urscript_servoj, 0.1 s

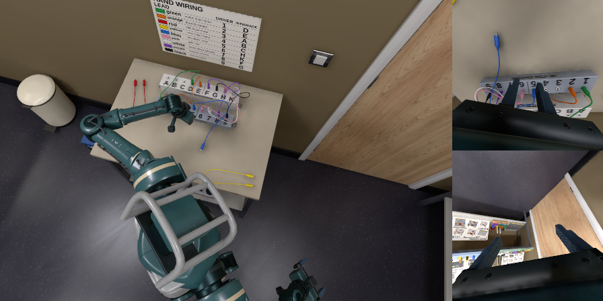R joints 80 88 -110 136 -160 49 -103, 410 -329 98, 71 0 -71, 0 100 0, 110. L joints 99 121 -102 131 75 -79 39, 253 492 136, 21 11 -97, -46 89 0, 34. Torso joints 393. Base. Camera 95 -113 1344, 19 30 -93, 89 -46 3
servoj([1.3904, 1.5388, -1.9200, 2.3740, -2.8006, 0.8573, -1.7900]) # right
rq_move(0) # right
servoj([1.7289, 2.1086, -1.7855, 2.2839, 1.3125, -1.3757, 0.6789]) # left
rq_move(177) # left
set_torso([0.393])
set_base([0.000, 0.000, 0.0000])

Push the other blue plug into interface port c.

servoj([1.3912, 1.5410, -1.9193, 2.3757, -2.7997, 0.8571, -1.7912]) # right
servoj([1.7194, 2.0229, -1.7722, 2.2481, 1.3934, -1.4686, 0.7427]) # left
rq_move(171) # left
set_base([0.000, 0.000, -0.0003])
